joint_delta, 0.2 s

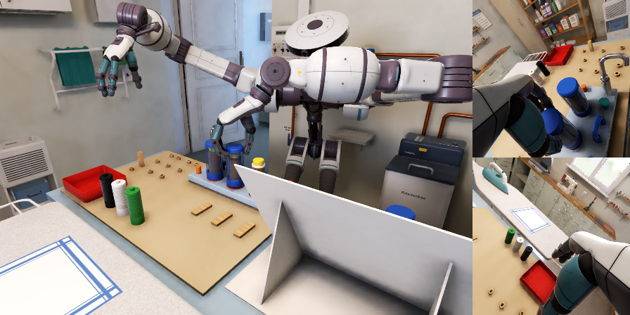R joints 35 110 21 100 103 -69 18, 665 -542 328, 0 0 -100, 100 0 0, 119, tips 21 -13 152, 30 130 154, 6 130 154. L joints 141 28 -92 107 90 -57 25, 685 -135 161, 0 0 -100, -53 85 0, 47, tips 20 -23 153, 30 -91 155, 6 -89 154. Torso joints 282. Base. Camera 1444 192 479, -85 -36 -38, -38 92 -2

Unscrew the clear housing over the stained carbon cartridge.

R499501500499500500500500t500500500i500500500m500500500 L531492470524430482672485t503472494i499521495m500511497 B500500500
